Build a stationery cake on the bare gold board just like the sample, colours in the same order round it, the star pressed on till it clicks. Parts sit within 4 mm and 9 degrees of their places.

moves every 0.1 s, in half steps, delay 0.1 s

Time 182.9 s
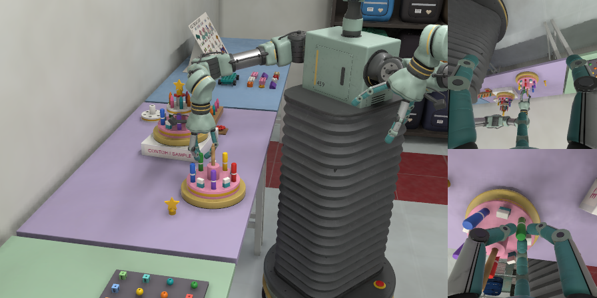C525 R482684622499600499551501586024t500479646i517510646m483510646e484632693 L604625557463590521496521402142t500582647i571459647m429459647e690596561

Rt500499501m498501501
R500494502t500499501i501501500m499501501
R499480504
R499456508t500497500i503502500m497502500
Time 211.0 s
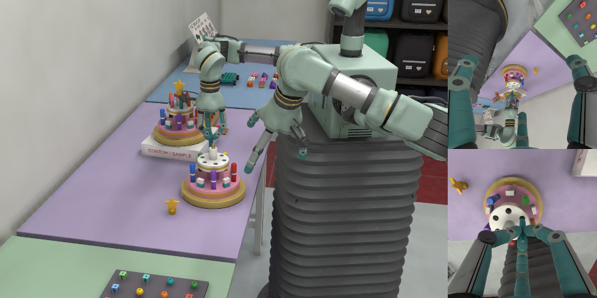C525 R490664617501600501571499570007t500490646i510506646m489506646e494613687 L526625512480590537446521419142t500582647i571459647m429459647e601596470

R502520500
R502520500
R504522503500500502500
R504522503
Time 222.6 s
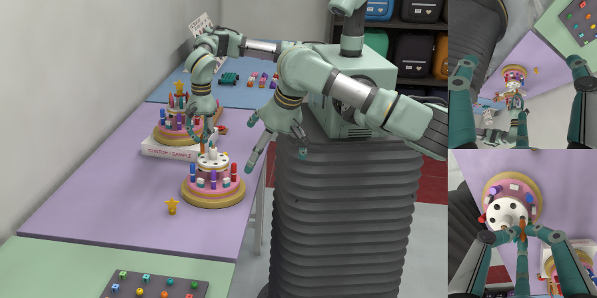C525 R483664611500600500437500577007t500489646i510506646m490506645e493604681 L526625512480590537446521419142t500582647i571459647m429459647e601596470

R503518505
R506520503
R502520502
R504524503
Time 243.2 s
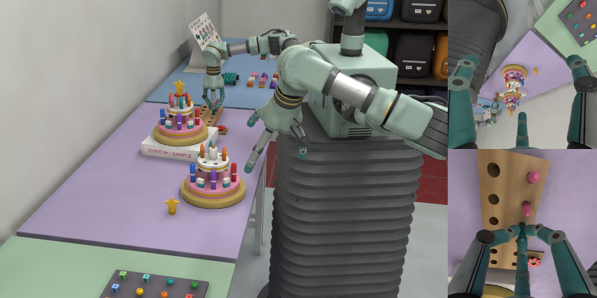C525 R488696765501600500586499449007t500488646i510506646m490505646e556622754 L526625512480591537446521419142t500582647i571459647m429459647e601596470

Ri484491490
Rt500512494
hold
hold
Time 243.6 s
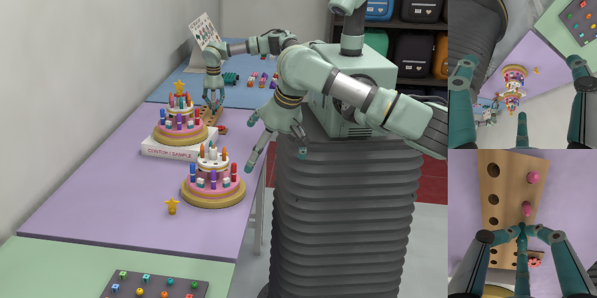C525 R488696765501600500586499449007t500488645i510506646m490505646e556622754 L526625512480591537446521419142t500582647i571459647m429459647e601596470

R502478498
R503454496
R502410486
R503376468
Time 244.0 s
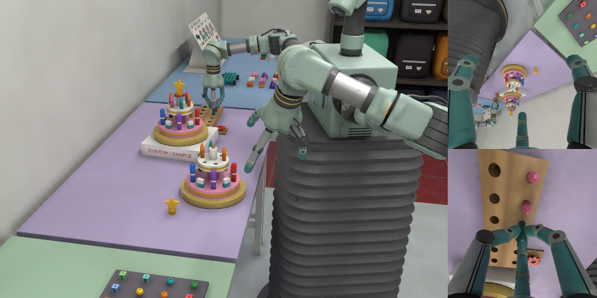C525 R488692765501600500586499449007t500488646i510506646m490505646e557621755 L526625513480591537446521419142t500582647i571459647m429459647e601596470

R503350428500502500500
R506342388500504500500
R508346349500506500500
R509358327e459470487 Le498498502
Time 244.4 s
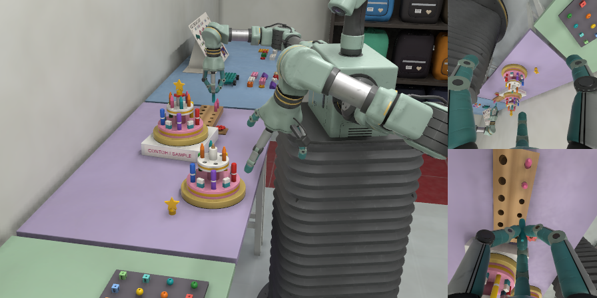C525 R489668753500600500585500448007t500488646i510506646m490505646e558617755 L526625513480591537446521419142t500582647i571459647m429459647e601596470

R509392315498506500500
R510430313498506498500
R510466313498506498500
R510486313498506498500
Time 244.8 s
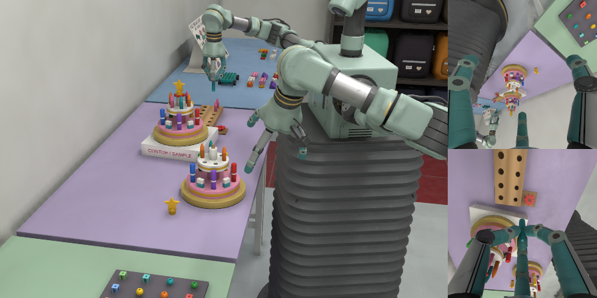C525 R490650719500600500583500445007t500488646i510506646m490506646e548613752 L526625512480591537446521419142t500582647i571459647m429459647e601596470

R510496313
R510500313498506498500
R510500313
R512500313498506500500
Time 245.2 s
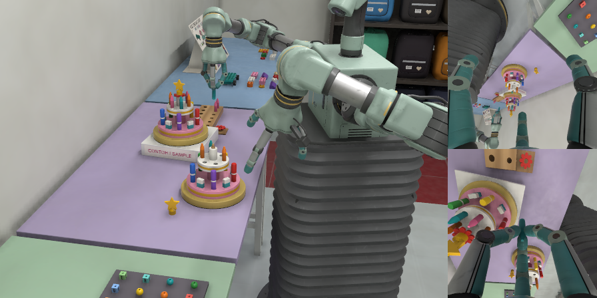C525 R491650687500600500581500442007t500488646i510506646m490506646e530613741 L526625512480591537446521419142t500582647i571459647m429459647e601596470

R511498315498506500500
R511498315498506500500
R509498317498506500500e387500356
R509498317498506500500
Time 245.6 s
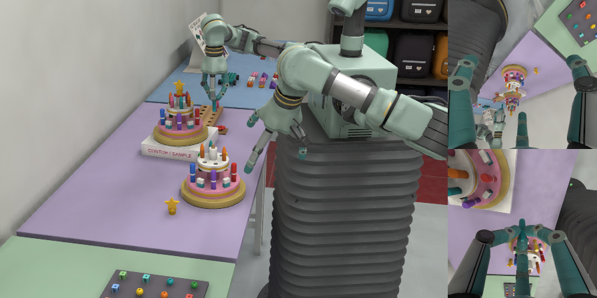C525 R492650660500600500580500440007t500488646i510506646m490506646e508615720 L526625512480591537446521419142t500582647i571459647m429459647e601596470

R509498317
R511498317498506500500e428492330
R511498317e444486329
R510498323498506502500e460486330
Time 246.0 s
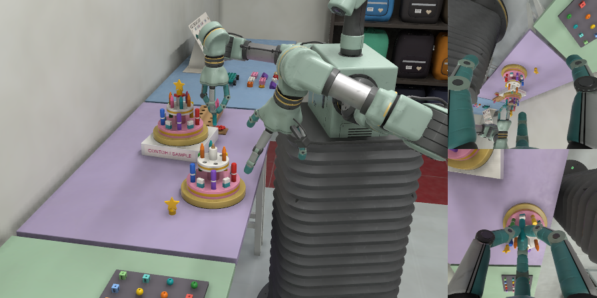C525 R493650629501600500578499437007t500488646i510506646m490506646e495613692 L526625512480591537446521419142t500582647i571459647m429459647e601596470

R509504345e474500344
R508514374498504502500e486514372
R507540420e495534418
R504566460
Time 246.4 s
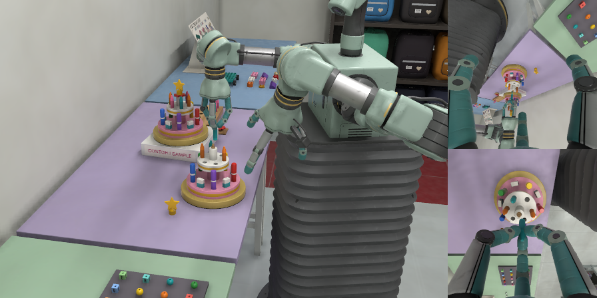C525 R494651603500600500576500435007t500488646i510506646m491506646e492613669 L526625512480590537446521419142t500582647i571459647m429459647e601596470

R502572488i485491490m515490489
R500556500
R502532502
hold
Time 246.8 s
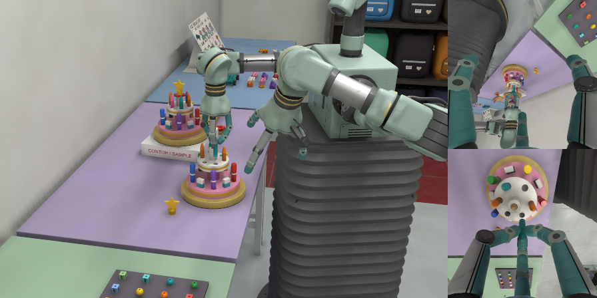C525 R494662599500600499576499435007t500488646i510506646m490505646e492621668 L526625512480591537446521419142t500582647i571459647m429459647e601596470

hold
R502498502
hold
hold
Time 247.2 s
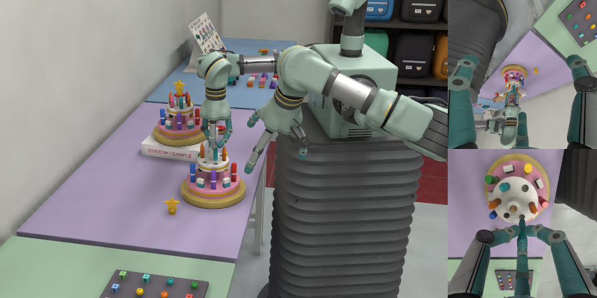C525 R494664599500600499576499435007t500488646i510506646m490505646e492622668 L526625512480590537446521419142t500582647i571459647m429459647e601596470

hold
hold
R503498505
hold
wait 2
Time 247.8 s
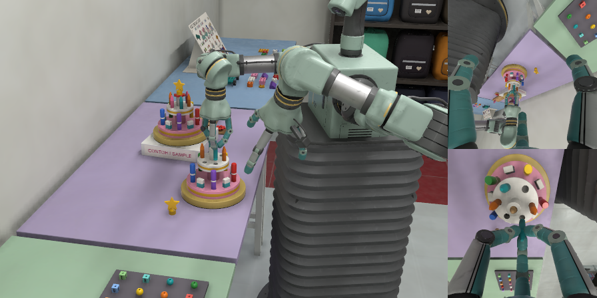C525 R494664600500600499576499435007t500488646i510506646m490505646e492622668 L526625512480590537446521419142t500582647i571459647m429459647e601596470

hold
R502504502504500501500
R502512502506500499500
R502518502
R502520502504500501500
R502522502
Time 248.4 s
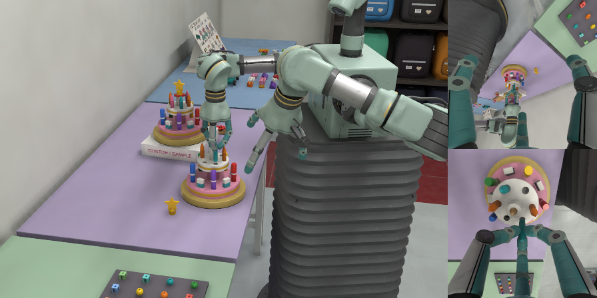C525 R494666600501600502576501435007t500488646i510506646m490505646e492623667 L526625512480590537446521419142t500582647i571459647m429459647e601596470

R502522502
R502524502t500513493i486491491m515489490
R502522502
R504514503
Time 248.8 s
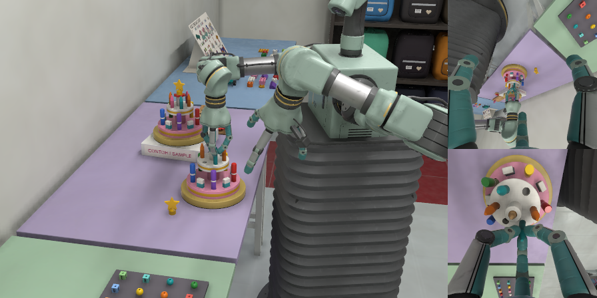C525 R494671600500600503576502435007t500488646i510506646m490505646e492625667 L526625512480590537446521419142t500582647i571459647m429459647e601596470

hold
hold
R502498502
hold
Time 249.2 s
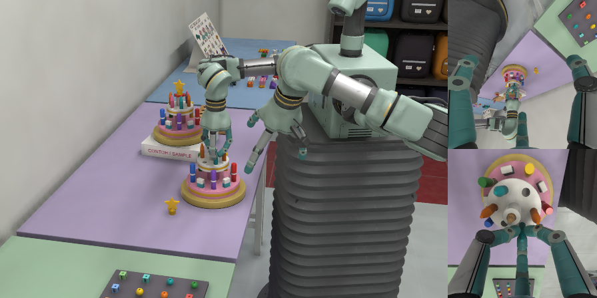C525 R494672600500600503576502435007t500488646i510506646m490505646e492626667 L526625512480590537446521419142t500582647i571459647m429459647e601596470

hold
Rt500507497i493495496m508495496
Rt500499500i499500500m501500500
Rt500498500i501501500m499501500
Rt500498500i502501500m498501500
Rt500498499i502501499m498501499
hold
Rm498501500
Rt500499501i502501501
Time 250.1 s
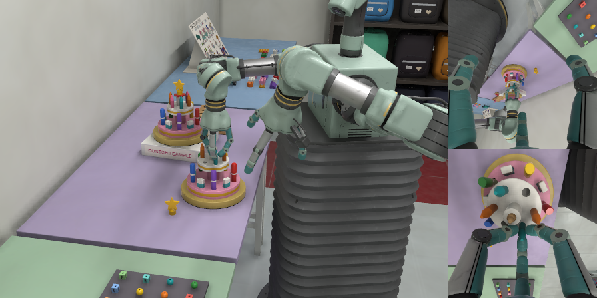C525 R494672600500600503576502435015t500484645i513507645m487507646e492626667 L526625512480590537446521419142t500582647i571459647m429459647e601596470

R502488502i502501501m498501501
R502472502t500499501i502501501
R501448504t500496501i504502501m496503501
R503430509t500496500
R501430531i503502500m497502500
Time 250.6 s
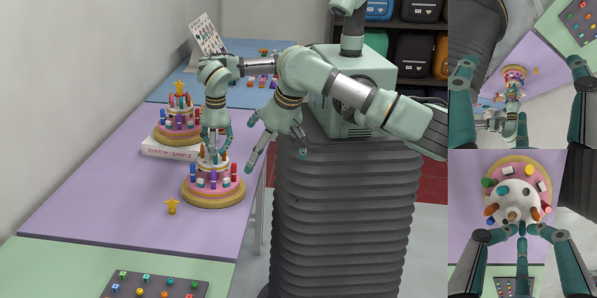C525 R494667600500600503576502435021t500481647i516509647m484509647e492621667 L526625512480590537446521419142t500582647i571459647m429459647e601596470

R500450563
R499474605
R498492641
R498498666e532510657
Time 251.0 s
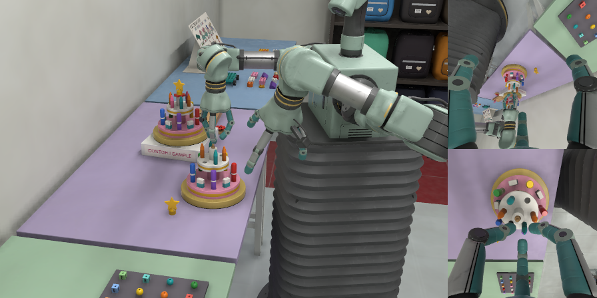C525 R494659614500600502576502435025t500479646i518511646m482511647e493617681 L526625512480590538446521419142t500582647i571459647m429459647e601596470

R499502674
R498506676
R498510676500500500500
R498516676
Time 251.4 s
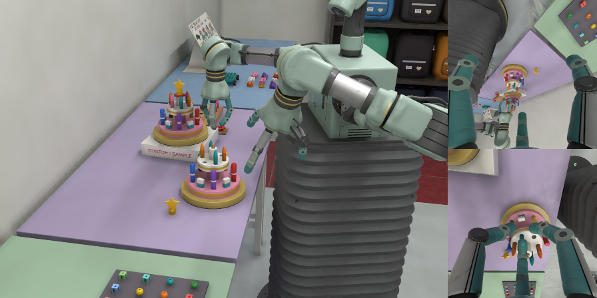C525 R493660643500600502576501435026t500479646i518511646m482511647e502618710 L526625512480590537446521419142t500582647i571459647m429459647e601596470

R498522678
R498528678500500498500
R498532678
R498538676
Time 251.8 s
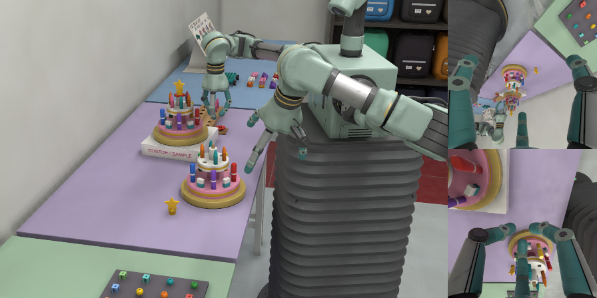C525 R492665673501600501576500435026t500479646i518511646m482511647e521619735 L526625512480590538446521419142t500582647i571459647m429459647e601597470

R498542676500502500500
R498546676
R498548676500500502500
R498546676500500502500
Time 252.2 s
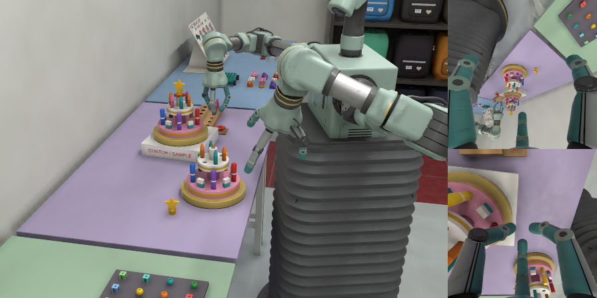C525 R492672699501600501576500435026t500479646i518511646m482511647e543620749 L526625512480590537446521419142t500582647i571459647m429459647e601596470

R498546676
R498544676
R498542676
R498536676
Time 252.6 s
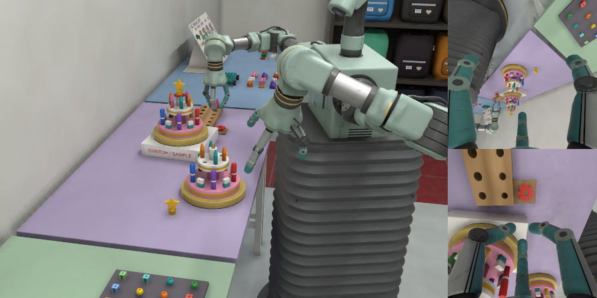C525 R491681732501600500576499435026t500479646i518511646m482511647e557620755 L526625512480590537446521419142t500582647i571459647m429459647e601596470

R498532676500500500500
R497526672
R498520664
R498514639
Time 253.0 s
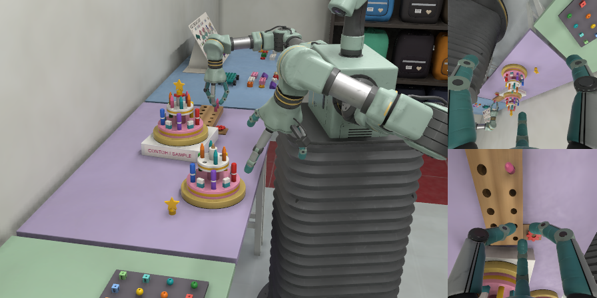C525 R491686761501600499576499435026t500479646i518511646m482511647e560620756 L526625512480591537446521419142t500582647i571459647m429459647e601596470

R499508605
R498504562
R499500530
hold
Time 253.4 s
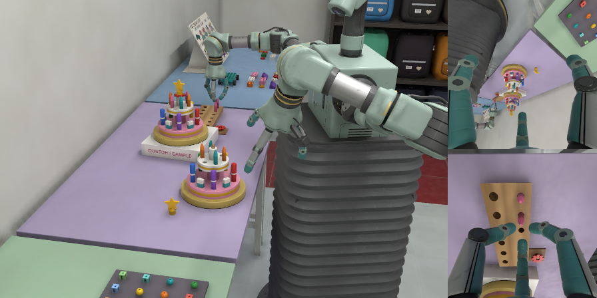C525 R490687775501600499576499435026t500479646i518511646m482511647e557622755 L526625513480591537446521419142t500582647i571459647m429459647e601596470

hold
hold
hold
hold
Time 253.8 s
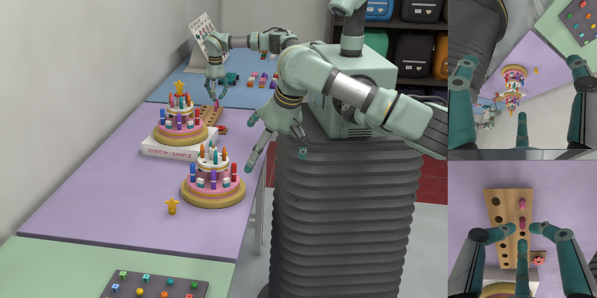C525 R490688776501600500576499435026t500479646i518511646m482511647e557622755 L526625512480591537446521419142t500582647i571459647m429459647e601596470

R503496496
R501496494
hold
hold
hold
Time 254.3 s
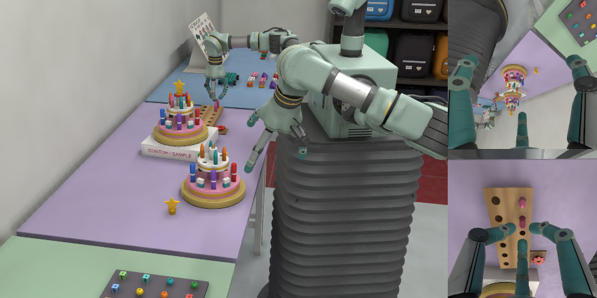C525 R490687775501600500576499435026t500479646i518511646m482511647e557622755 L526625512480591537446521419142t500582647i571459647m429459647e601596470

hold
R502512500500500502500
R504526501
R506534501
R504534499
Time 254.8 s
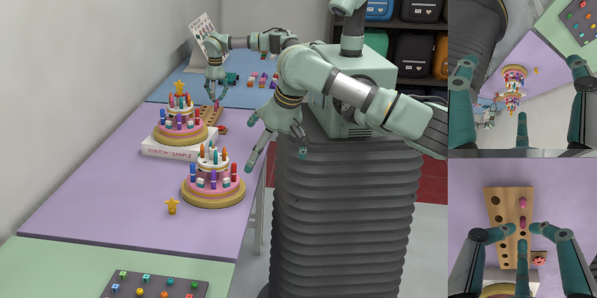C525 R490690775500600500576500435026t500479646i518511646m482511647e557622755 L526625512480591537446521419142t500582647i571459647m429459647e601596470

R502528498
R502522498
R502512500
hold
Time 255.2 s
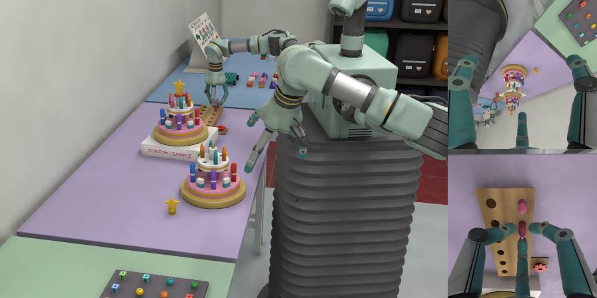C525 R490696775500600500576500435026t500479646i518511646m482511647e556623754 L526625512480591537446521419142t500582647i571459647m429459647e601596470

hold
Rt500504500i497498500m503498500
Ri496498500m504497500
Rt500504500i496498500m504497500
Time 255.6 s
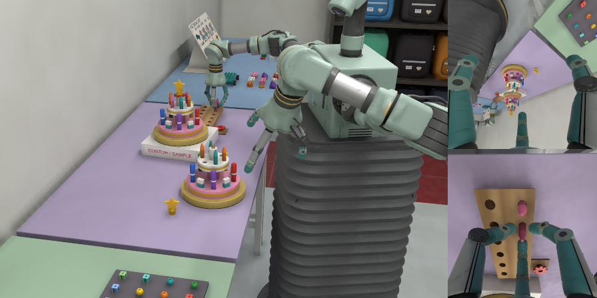C525 R490696776500600500576500435021t500482646i516509647m484509647e556624754 L526625512480591537446521419142t500582647i571459647m429459647e601596470

Rt500504500i496497500m504497500
Rt500504500i496497500m505498500
Rt500504500i496497500m505498500
Rt500504500i496498500m505498500
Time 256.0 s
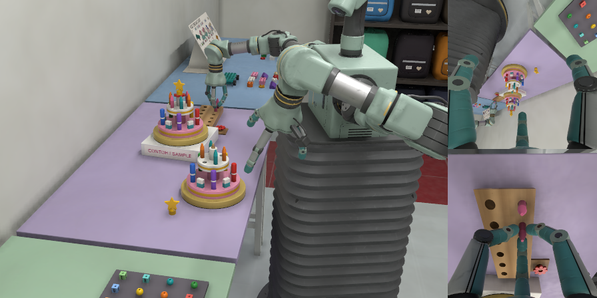C525 R490696776500600500576500435011t500487647i512507647m488507647e556624754 L526625512480591537446521419142t500582647i571459647m429459647e601596470

Rt500502499i496498498m504498498
Rt500507496i490494493m510494493
Rt500512493i484491489m516490489
Rt500513493i483491489m517490489
